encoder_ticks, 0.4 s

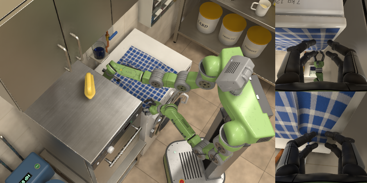R joints 29 45 14 32 148 85 74, 650 -549 870, 22 -26 -94, 61 79 -7, 22, tips 18 -20 145, 18 18 144, -18 17 144, -18 -17 144. L joints -61 -2 23 83 147 64 92, 407 -284 880, 55 -55 -63, 71 71 0, 28, tips 18 23 146, 18 -21 145, -18 -22 146, -18 22 146. Torso joints 731. Camera 664 680 2802, -10 -49 -87, -99 16 3
2378,2556,2208,2412,3731,3019,2895,22,18,-20,145,18,18,144,-18,17,144,-18,-17,144,1351,2020,2312,2989,3723,2778,3095,28,18,23,146,18,-21,145,-18,-22,146,-18,22,146,731

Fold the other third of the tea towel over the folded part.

2372,2563,2202,2406,3724,3016,2903,29,18,-23,146,18,23,146,-18,23,146,-18,-23,146,1359,2016,2312,2991,3731,2776,3086,36,18,26,147,18,-26,147,-18,-26,147,-18,26,147,731
